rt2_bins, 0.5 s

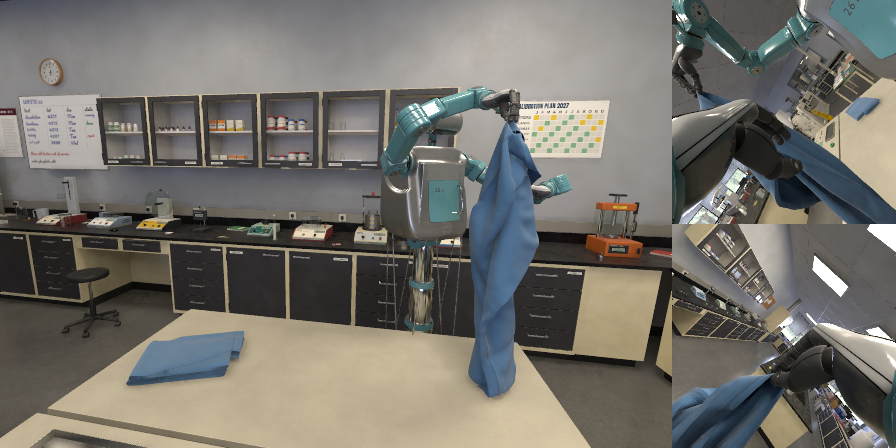R 497 -161 935, 51 -25 -82, 80 -22 56, 0, tips 14 37 125, 21 47 125, 2 47 125. L 430 26 633, 2 -64 -77, 29 74 -61, 36, tips 15 -21 125, 21 -72 126, 4 -72 125. Base. Camera 1112 -1147 778, -85 49 -18, 49 87 1

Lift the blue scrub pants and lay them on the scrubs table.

0 128 128 128 128 128 128 255 128 128 128 128 128 128 128 128 128 116 116 121 176 235 191 159 128 128 128 128 128 128 128 128 128 128 128 128
